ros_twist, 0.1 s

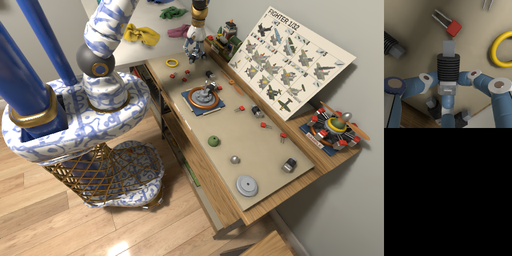R 517 136 928, 1 0 -100, -23 97 0, 21, tips 0 -20 145, 17 11 145, -13 7 144. Base. Camera 52 -597 1451, 35 49 -80, 88 -47 10

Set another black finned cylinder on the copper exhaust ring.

twist: {linear: {x: -0.077, y: -0.202, z: 0.027}, angular: {x: -0.04, y: -0.01, z: 0.75}}
gripper: {position: 0.006}
thumb: {thumb_x: 0.000, thumb_y: 0.020, thumb_z: -0.020}
index: {index_x: -0.020, index_y: -0.020, index_z: -0.021}
middle: {middle_x: 0.020, middle_y: -0.010, middle_z: -0.020}
cmd_vel: {linear: {x: 0.000, y: 0.000}, angular: {z: 0.00}}
